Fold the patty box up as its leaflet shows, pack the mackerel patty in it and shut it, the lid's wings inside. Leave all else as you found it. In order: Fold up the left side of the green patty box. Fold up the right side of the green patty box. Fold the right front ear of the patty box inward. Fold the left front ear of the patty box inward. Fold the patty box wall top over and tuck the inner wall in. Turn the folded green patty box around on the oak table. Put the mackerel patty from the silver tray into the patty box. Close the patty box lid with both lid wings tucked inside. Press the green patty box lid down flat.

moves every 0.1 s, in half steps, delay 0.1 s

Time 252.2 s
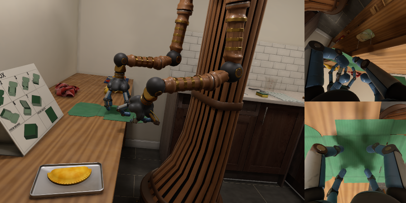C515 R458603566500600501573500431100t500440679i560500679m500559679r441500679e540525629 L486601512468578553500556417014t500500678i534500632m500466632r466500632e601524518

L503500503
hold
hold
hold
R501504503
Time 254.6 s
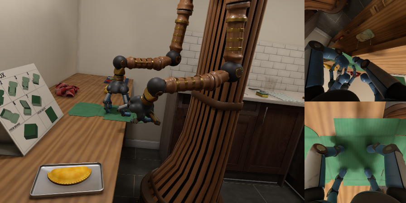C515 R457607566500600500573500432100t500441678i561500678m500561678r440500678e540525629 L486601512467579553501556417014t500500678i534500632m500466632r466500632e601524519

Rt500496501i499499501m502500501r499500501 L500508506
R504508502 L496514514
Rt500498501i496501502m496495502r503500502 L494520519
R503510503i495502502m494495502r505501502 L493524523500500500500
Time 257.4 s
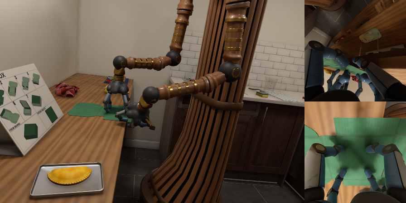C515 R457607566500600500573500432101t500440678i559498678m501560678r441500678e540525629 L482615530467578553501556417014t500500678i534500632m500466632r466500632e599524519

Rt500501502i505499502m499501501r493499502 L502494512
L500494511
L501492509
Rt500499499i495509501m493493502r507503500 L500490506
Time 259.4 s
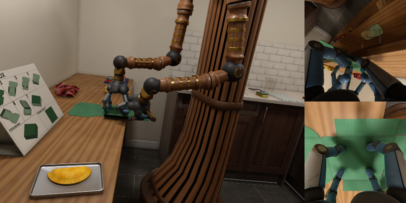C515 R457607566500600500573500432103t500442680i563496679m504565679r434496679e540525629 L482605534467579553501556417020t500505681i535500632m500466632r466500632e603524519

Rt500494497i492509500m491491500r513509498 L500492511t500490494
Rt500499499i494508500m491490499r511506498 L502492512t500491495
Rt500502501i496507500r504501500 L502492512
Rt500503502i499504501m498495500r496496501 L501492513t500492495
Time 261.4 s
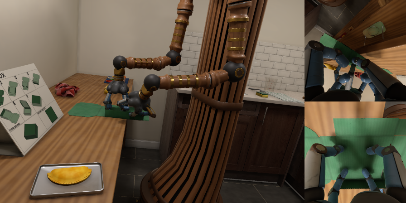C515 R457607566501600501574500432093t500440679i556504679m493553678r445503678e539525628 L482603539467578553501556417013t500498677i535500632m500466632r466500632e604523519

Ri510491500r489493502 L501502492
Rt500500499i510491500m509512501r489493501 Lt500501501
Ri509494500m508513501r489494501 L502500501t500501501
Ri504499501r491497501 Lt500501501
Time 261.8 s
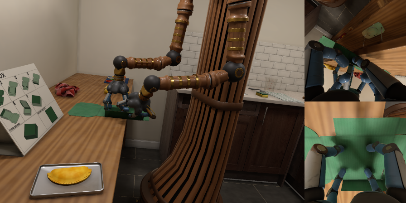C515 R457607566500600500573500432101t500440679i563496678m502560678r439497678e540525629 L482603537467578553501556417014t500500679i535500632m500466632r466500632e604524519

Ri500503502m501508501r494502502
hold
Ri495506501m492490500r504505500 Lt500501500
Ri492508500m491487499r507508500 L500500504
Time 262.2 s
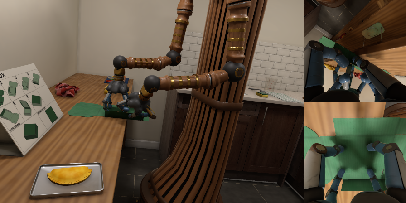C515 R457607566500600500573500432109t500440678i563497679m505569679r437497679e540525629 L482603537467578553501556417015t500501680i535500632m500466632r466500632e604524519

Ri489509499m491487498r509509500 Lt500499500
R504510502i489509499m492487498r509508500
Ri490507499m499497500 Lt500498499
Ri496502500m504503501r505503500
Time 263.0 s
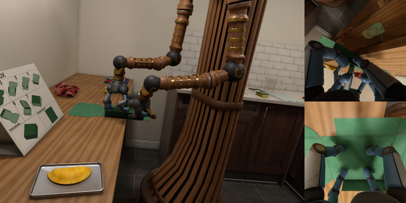C515 R457607566500600499573500432096t500440678i553505678m498556678r444504679e540525629 L482604537467578553501556417016t500502680i535500632m500466632r466500632e604523519

Ri513491502m506512501r490491500 L501496513
Rt500500501i513492501m505513501r489493501 L501498513t500496497
Ri512494501m502510501r494498501 L499498513t500496498
Rt500501502i511498501m498506502r499504502 L499498513t500496498
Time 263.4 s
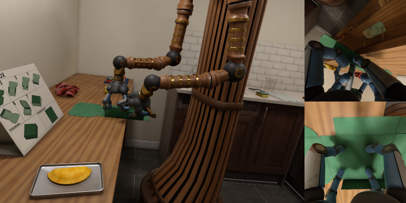C515 R457607565500600500573499432104t500440679i562495678m504564679r435494679e539525629 L482603539467579553501556417016t500502679i535500632m500466632r466500632e605523519

L500500515t500496498
L500502515
Rt500498499i488509499m494491499r509508499 L500502515t500495497
R506512502t500497497m491487498r512509498 L502502516
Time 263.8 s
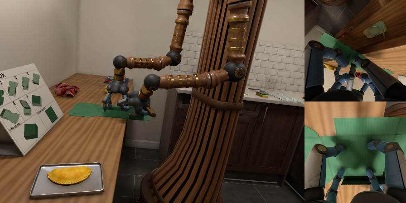C515 R457607566500600500573500432104t500442680i569494679m503565679r435496680e540525629 L482603541467579552501556417016t500501679i535500632m500466632r466500632e605523519

Rt500496497i487509499r513509498 L503504514t500496498
R506510502t500499499i489509499m494489498r512507498 L502504512
Rt500501501i490507499m502501500r508503499
Ri492504500m505506502r502498500 Lt500500501
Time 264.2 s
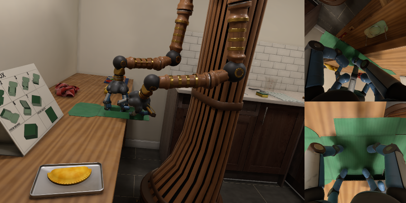C515 R457607566500600500573500432094t500438677i558503678m494551677r447505677e539525629 L482604544467579553501556417011t500497677i535500632m500466632r466500632e605523520

R506510502 Lt500501501
Rt500502502i508491502m507512502r487491502
Rt500503502i512491502m509513502r487491502 Lt500499499
Rt500504502i513491502m509513501r487491501 L500496494t500501500
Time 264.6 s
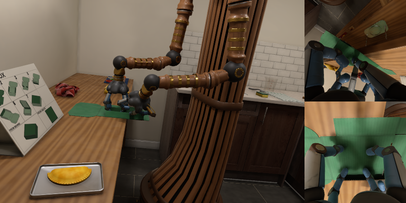C515 R457607566500600500573500432096t500439678i554505678m498555678r446502678e539525629 L482603544467578553501556417011t500497677i535500632m500466632r466500632e605523520

Rt500505501i513492501m506512501r488495501 L501492481
Rt500504500i509495501m501509501r494501501 L501494472t500504502
Rt500504498i504500501m494503501r503506500 L502500470t500505503
R508510501 L502498470t500505502
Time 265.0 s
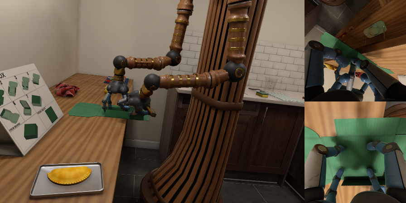C515 R457607566499600501573501432105t500441680i567494679m506565679r434494679e539525629 L482602540467578553501556417012t500497677i535500632m500466632r466500632e605523519

Rt500497499i487509499m491490500r512509499 L502492468
Rm491488499r512509499 L502484460t500499500
Rt500497500i487509498m491487498r511509499 L501478451498502499500
Rt500499500i488509498m493488497r508505499 L499472452491508496500
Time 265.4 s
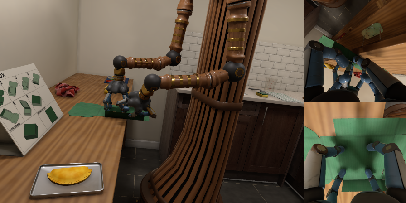C515 R458607566501600500573499432099t500441678i558500678m498559679r444503678e539525629 L482600531468579553501556417016t500501680i535500632m500466632r466500632e604524519

R501510503t500498501i493506499m498493499r500498500 L494468456485512494500
Ri500502501m505501501r493492501 L491466459483514493500
L490464461482514492500
R504510502t500498501i513491502m509513502r489492502 L488460462481514494500
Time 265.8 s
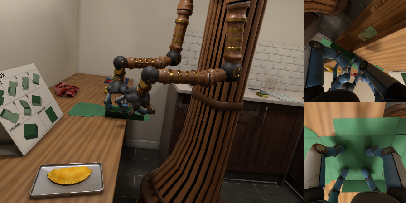C515 R457607566500600500573501432091t500441679i551506677m496551677r446502678e540525629 L482594521475585547496547412014t500500679i535500632m500466632r466500632e597525518

Rt500498501m509513502r488493501 L487454464481516494500
R503512503t500497501i513491502m509513502r487494501 L487450469483516493500
Ri513492501m505513501r489497501 L485452474483514493500
Ri512494501m500511501r494502502 L484458482485512494500
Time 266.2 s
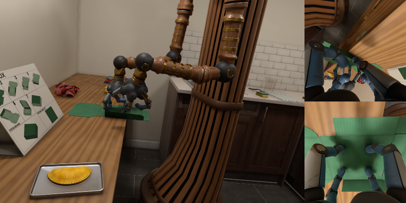C515 R457607566500600500573500432100t500440679i559499678m504560678r438496678e540525629 L480585514482590539488537408014t500500679i535500632m500466632r466500632e591525517

R504510506i509498501m494509501r500508502 L487468490489508495500
R505510504 L493482495494504498500
Rt500500499i491508500m494492500r506505500
Rt500501499i489509499m494488499r510506499
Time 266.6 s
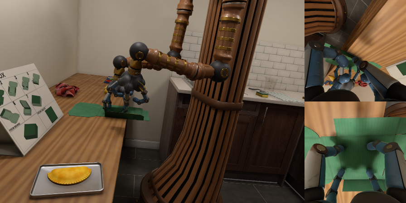C515 R457607566500600499573500432109t500440679i567495679m502568679r436498679e540525629 L477578510487594533484530406014t500500679i535500632m500466632r466500632e585525517

Rt500502499i488509499m494487498r513507498
Rt500501500i489509499m496487498r513506498 Lt500501500m500500501r500500501
Ri491507500m500491499 Lt500516506i507500516m500496513r492500516
Rt500499501i494505501m503500501r502499500 Lt500546512i540500540m500476537r460500540
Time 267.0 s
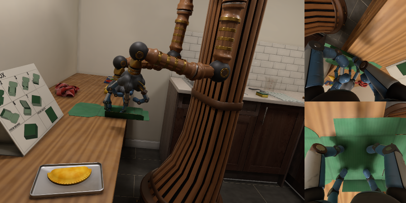C515 R457607566500600500573500432095t500441678i558502678m495555678r446504678e540525629 L477578510487594533484530406014t500500679i535500632m500466632r466500632e585525517

Lt500583507i580500539m500445545r417500537
Lt500582496i592500513m500432530r405499510
Ri509493501m505512501r487493502 Lt500562488i570500487r428499486
Ri511491501m506513502r487491502 Lt500530490i536500482r465500483
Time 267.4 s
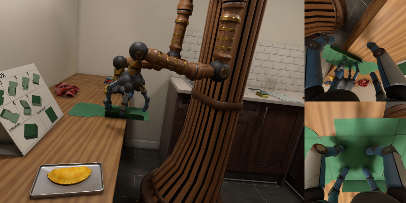C515 R457607566500600501574500432093t500441679i555504678m498553678r448503677e539525628 L477578510487594533484530406165t500589686i622500673m500405681r376500671e585525517

Rt500499500i512491501m507513501r487491502 Lt500513495i515500489m500492499r488500491
Ri512492501m504512501r487494501 Li506500495
Ri509497501m500510501r489499501
R505508504t500501500i506502501m495504501r491505501 Lt500493500m500503500
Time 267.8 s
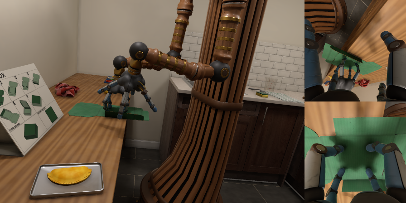C515 R457607566500600500573500432105t500439679i562496679m505564679r438494679e540525629 L477578510487594533484530406195t500609679i644500659m500390679r355500658e585525517

R505492504 L498498504497504501500t500487500m500509500
R505474504i492509500m492489499r509509500 L494498504496510500500t500488500m500511500
R504454506499502502500m497489499r512506499 L491498505493516501500t500492499m500511499
R506448511497506501500i493502499m500493499r509501499 L489500506492520503500t500495500m500510500
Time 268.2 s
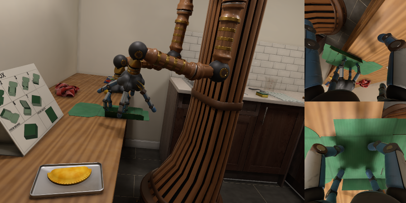C515 R458605566500600500573500432106t500440679i566499680m499566679r433500680e540525629 L476578510488594532480529406179t500598679i643500660m500399679r354500658e584526517

R501514498500498500500i499498500m502500500r501498500 L506498500503494499500t500496500m500511500
L512496498505486498500t500495500m500512500
Ri501499500 Lt500493500m500511500
R502496501 L500500500t500493500m500511500
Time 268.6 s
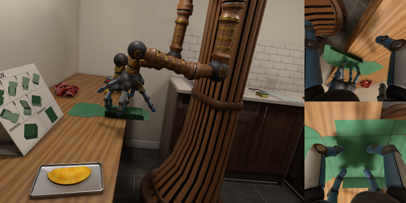C515 R458604566500600500573500432099t500440679i559501679m499559679r441501679e540525629 L476578511489594531479528406159t500591679i643500660m500413679r354500658e584525517

Lt500492500m500512500
Lt500493500m500512500
Lt500492500m500512500
Lt500492500m500512500
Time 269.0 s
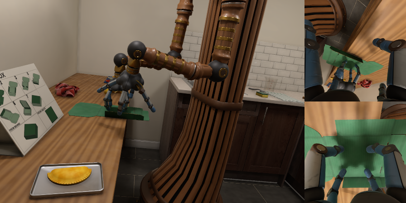C515 R458603566500600500573500432100t500440679i559500679m500559679r441500679e541525630 L476578510489594531479528407135t500582679i643500660m500427679r354500658e583525517

Lt500492500m500512500
Lt500492500m500512500
Lt500490500m500512500
Lt500488500m500513500
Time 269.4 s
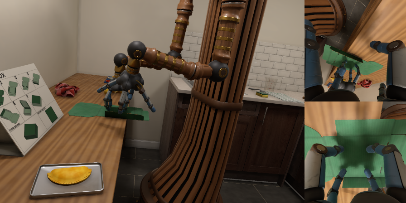C515 R458604566500600500573500432100t500440679i559500679m500559679r441500679e541525630 L476578510489594531479528407111t500572679i643500660m500441679r354500658e583525517

Lt500488500m500513500
Lt500488500m500513500
Lt500488500m500513500
Lt500488500m500506500
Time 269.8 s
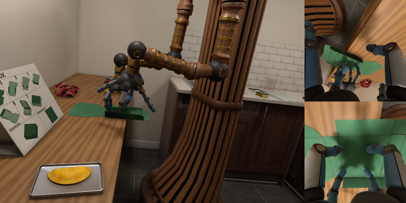C515 R458604566500600500573500432100t500440679i559500679m500559679r441500679e541525630 L476578510489594531479528407077t500555679i643500660m500458679r354500658e583525517

Lt500487500m500505500
Lt500487500
Lt500498499m500505498
Lt500493497i500500499m500514495r504500504
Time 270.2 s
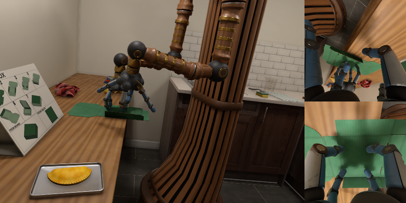C515 R458604566500600500573500432100t500440679i559500679m500559679r441500679e541525630 L476578510489594531479528407054t500539679i643500660m500464679r354500658e583525517

R502494501 Lt500496500i503500497m500501500r499500500
R501478503500502500500 L497500503497506501500t500493499i502500498m500505498r502500501
R501466509498506499500 L494500504495512502500t500490497i500500499m500510495r504500503
R501462518495512502500 L489500506492516503500t500500501i503500497m500495502r497500498
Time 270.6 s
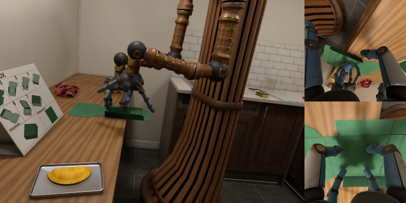C515 R458602566500600500573500432100t500440679i559500679m500559679r441500679e541525630 L475578511489594531477528407044t500534678i641500662m500470677r356500659e583525517

R505464530490518504500 L485500509492520503500i503500497r495500496
R513468547487522505500 L486500514492522503500i508500493r492500492
R519472558485522505500 L487500516490522504500r497500497
R527476565486522503500 L487500516490520504500t500501500r498500498
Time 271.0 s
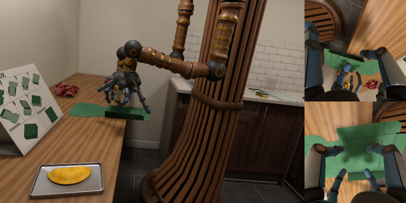C515 R459593574496600492562496422100t500440679i559500679m500559679r441500679e551525639 L472579512491596526461521410048t500534679i640500663m500466679r355500659e579525517

R530480569486524503500 L487500516492520503500m500499500
R529486566485524505500 L485502515492520503500i505500496
R526490561485522505500 L486502518490522504500
R526494557483522504500 L488502519490522502500i502500498
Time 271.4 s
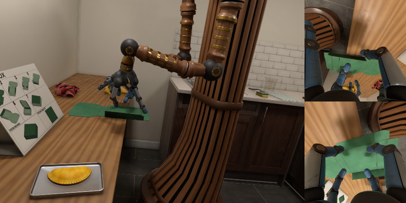C515 R465589588491598482548488413100t500440679i559500679m500559679r441500679e566523649 L468580516493597521447514416050t500535679i645500659m500465679r354500657e575525518

R528498553484522502500 L487502521493522501500
R527502548482520501500 L486502522496522500500
R525504543480518500500 L487504527496522500500
R526506541480518500500 L486504529493522501500
